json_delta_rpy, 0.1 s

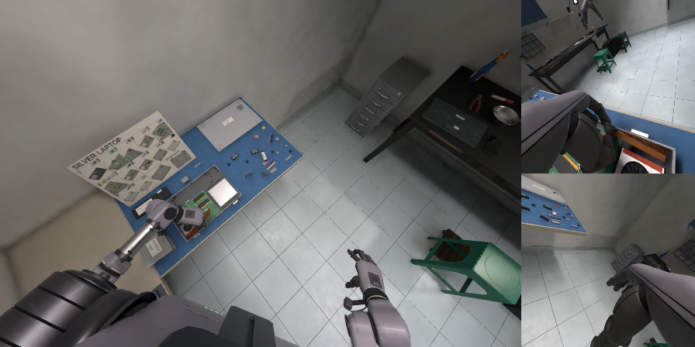R 230 -330 976, 0 0 -100, 100 0 0, 96, tips 15 -12 123, 26 105 124, 5 106 125, -16 106 122, -40 102 103. L 185 321 841, -16 0 -99, -34 94 5, 0, tips 15 -37 109, 21 -50 109, 5 -45 63, -12 -43 56, -28 -40 51. Base. Head 19 69. Camera 213 18 1709, 34 12 -93, 32 -95 0

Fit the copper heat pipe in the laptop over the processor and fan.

{"left": {"position": {"x": -0.7, "y": -0.6, "z": -3.7}}}
